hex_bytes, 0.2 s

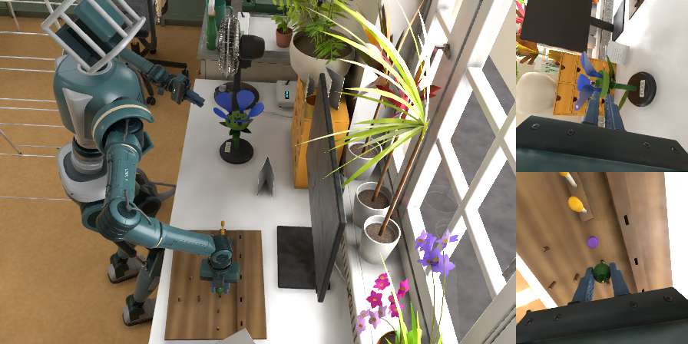R -44 1319 792, 0 100 0, 100 0 -8, 28. L -158 1166 1511, 84 24 -48, -21 97 12, 11. Base. Camera 2111, 4 71 70, 100 -6 0

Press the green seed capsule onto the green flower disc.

8047F56EA800800800FFF800800800800800800E63800800800
